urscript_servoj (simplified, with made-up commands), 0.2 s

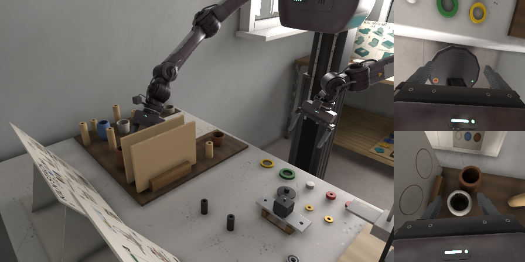R joints 48 28 -70 42 -21 -8 66, 701 -248 783, 61 18 -77, 28 -96 0, 76. L joints -42 32 -27 124 -4 -56 49, 214 115 789, 22 -19 -96, 5 -98 20, 110. Torso joints 817. Base. Camera 1106 540 1322, -57 -66 -49, -75 66 -1
right: servoj([0.8413, 0.4857, -1.2282, 0.7312, -0.3686, -0.1312, 1.1482])
right: rq_move(79)
left: servoj([-0.7335, 0.5563, -0.4741, 2.1644, -0.0684, -0.9831, 0.8524])
left: rq_move(0)
set_torso([0.817])
set_base([0.000, 0.000, 0.0000])

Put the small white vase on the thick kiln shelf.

right: servoj([0.8383, 0.4179, -1.2357, 0.6031, -0.3375, -0.0740, 1.1172])
left: servoj([-0.7336, 0.5573, -0.4757, 2.1645, -0.0656, -0.9821, 0.8513])
set_base([0.000, 0.000, 0.0001])
